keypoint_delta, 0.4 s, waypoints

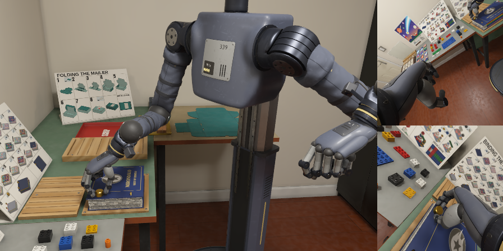R -274 560 880, -4 100 -1, -95 -4 -30, 25, tips 14 28 124, 23 68 125, 6 68 124, -10 43 56, -22 42 51. L 289 328 575, 0 100 0, 98 0 21, 22, tips 16 -21 107, 17 -73 108, 6 -44 74, -10 -40 66, -21 -39 60. Base. Camera 631, 1 35 94, 100 -2 0

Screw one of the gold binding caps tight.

R494498501491499538527503467t501494501i500504500m501504501r500499505l500498506 L499500501497499498505499501t500500500i500500500m500500500r500500499l500500500 B500500500
